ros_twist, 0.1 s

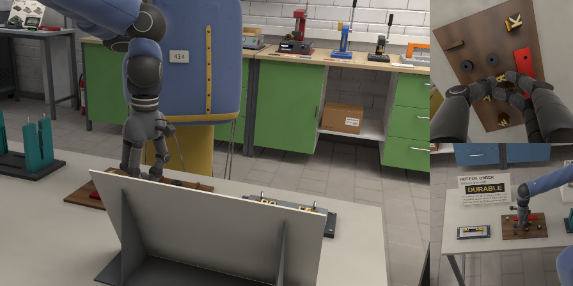R 685 -228 921, 1 0 -100, 58 -82 1, 2, tips 0 -20 177, 15 17 180, -15 -7 164. Base. Camera 1599 -322 1358, -90 26 -35, 26 97 4

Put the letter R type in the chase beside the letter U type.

twist: {linear: {x: 0.003, y: 0.000, z: 0.089}, angular: {x: 0.00, y: 0.00, z: 0.00}}
gripper: {position: 0.001}
thumb: {thumb_x: 0.000, thumb_y: 0.000, thumb_z: 0.000}
index: {index_x: 0.000, index_y: 0.000, index_z: 0.000}
middle: {middle_x: 0.000, middle_y: 0.000, middle_z: 0.000}
cmd_vel: {linear: {x: 0.000, y: 0.000}, angular: {z: 0.00}}
